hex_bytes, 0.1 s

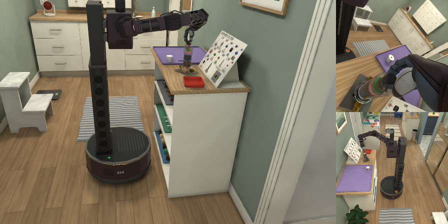R 154 393 1758, 0 100 0, -53 0 85, 24, tips 13 22 104, 20 57 105, 6 60 105, -9 36 47, -18 35 43. Base. Camera 1463, 2 46 89, 100 -5 0

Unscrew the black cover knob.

8008008008157FFA78A3F7FC7E9803801819801800822803800800800800800800800800800
